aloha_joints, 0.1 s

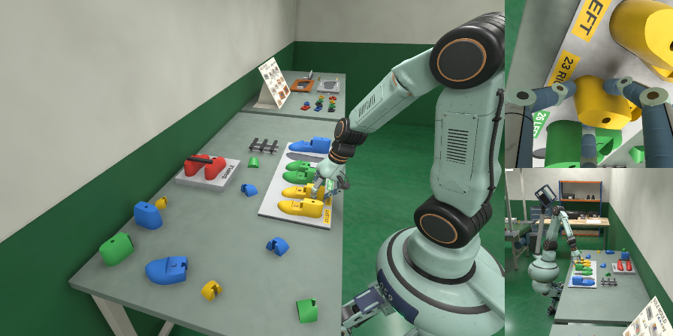R joints 75 1 139 41 32 -72, 120 -320 36, 20 -14 -97, 79 -56 24, 38, tips 0 -25 145, 24 13 146, -24 13 146. Torso joints 120. Base. Camera 560 293 598, -25 -81 -54, -95 31 -1
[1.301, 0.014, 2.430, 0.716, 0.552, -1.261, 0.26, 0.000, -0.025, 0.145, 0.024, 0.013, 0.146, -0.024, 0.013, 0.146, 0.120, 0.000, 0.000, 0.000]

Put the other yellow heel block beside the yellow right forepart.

[1.302, 0.014, 2.430, 0.717, 0.552, -1.262, 0.29, 0.000, -0.028, 0.145, 0.027, 0.014, 0.146, -0.026, 0.015, 0.146, 0.120, 0.000, 0.000, 0.000]
